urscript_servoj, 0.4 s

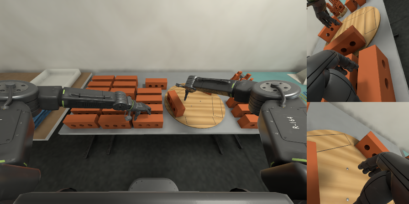R joints 88 33 -114 74 54 -59 89, 656 -245 136, 0 0 -100, 87 -49 0, 81, tips 13 -11 103, 18 89 104, 3 90 106, -11 90 102, -23 88 86. L joints 92 40 -118 108 72 -28 16, 476 64 136, -1 0 -100, -47 88 1, 81, tips 13 11 103, 18 -85 105, 3 -90 106, -11 -89 102, -23 -88 85. Torso joints 732. Base. Head 0 49. Camera 133 0 660, 66 0 -75, 0 -100 0
servoj([1.5383, 0.5837, -1.9887, 1.2969, 0.9456, -1.0210, 1.5610]) # right
rq_move(0) # right
set_thumb([0.013, -0.011, 0.103]) # right
set_index([0.018, 0.089, 0.104]) # right
set_middle([0.003, 0.090, 0.106]) # right
set_ring([-0.011, 0.090, 0.102]) # right
set_little([-0.023, 0.088, 0.086]) # right
servoj([1.6000, 0.6996, -2.0651, 1.8905, 1.2546, -0.4825, 0.2711]) # left
rq_move(0) # left
set_thumb([0.013, 0.011, 0.103]) # left
set_index([0.018, -0.085, 0.105]) # left
set_middle([0.003, -0.090, 0.106]) # left
set_ring([-0.011, -0.089, 0.102]) # left
set_little([-0.023, -0.088, 0.085]) # left
set_torso([0.732])
set_base([0.000, 0.000, 0.0000])
set_head([0.0002, 0.8515])

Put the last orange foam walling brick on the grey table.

servoj([1.5412, 0.6199, -2.0053, 1.1865, 1.0007, -0.9805, 1.5215]) # right
set_thumb([0.012, -0.011, 0.103]) # right
set_middle([0.003, 0.089, 0.106]) # right
set_little([-0.024, 0.087, 0.086]) # right
servoj([1.5893, 0.4769, -2.0379, 1.8264, 1.3537, -0.4784, 0.1605]) # left
set_thumb([0.013, 0.012, 0.104]) # left
set_index([0.018, -0.088, 0.104]) # left
set_ring([-0.011, -0.090, 0.102]) # left
set_torso([0.730])
